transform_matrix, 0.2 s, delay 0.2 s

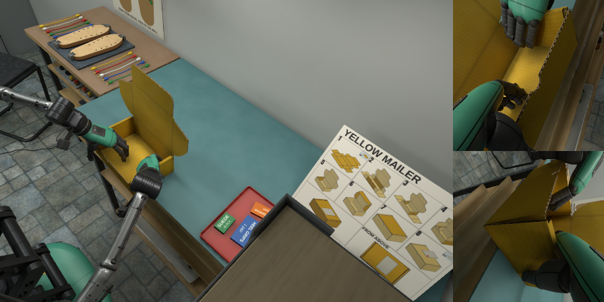R 537 -150 26, 57 -1 -82, 2 100 0, 12, tips 12 47 124, 21 75 125, 3 72 124, -12 75 121, -27 83 109. L 451 27 22, -7 6 -100, -81 57 9, 89, tips 15 5 124, 21 -99 125, 4 -100 125, -13 -99 122, -28 -99 105. Base. Camera 254 -634 826, 50 40 -76, 71 -70 10
right matrix: -0.818 0.022 0.575 0.537 0.017 1.000 -0.015 -0.150 -0.575 -0.002 -0.818 0.026; gripper: 0.012; thumb: 0.012 0.047 0.124; index: 0.021 0.075 0.125; middle: 0.003 0.072 0.124; ring: -0.012 0.075 0.121; little: -0.027 0.083 0.109
left matrix: -0.576 -0.814 -0.070 0.451 -0.817 0.573 0.064 0.027 -0.012 0.095 -0.995 0.022; gripper: 0.089; thumb: 0.015 0.005 0.124; index: 0.021 -0.099 0.125; middle: 0.004 -0.100 0.125; ring: -0.013 -0.099 0.122; little: -0.028 -0.099 0.105
base: 0.000 0.000 0.000

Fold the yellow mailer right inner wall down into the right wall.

right matrix: -0.813 0.001 0.582 0.538 0.002 1.000 0.001 -0.151 -0.582 0.002 -0.813 0.023; gripper: 0.000; thumb: 0.019 0.079 0.108; index: 0.021 0.072 0.124; middle: 0.004 0.065 0.122; ring: -0.012 0.076 0.121; little: -0.027 0.084 0.109
left matrix: -0.580 -0.805 -0.124 0.449 -0.815 0.573 0.087 0.029 0.001 0.152 -0.988 0.008; gripper: 0.087; thumb: 0.014 0.005 0.124; middle: 0.006 -0.096 0.126
base: 0.000 0.000 0.001
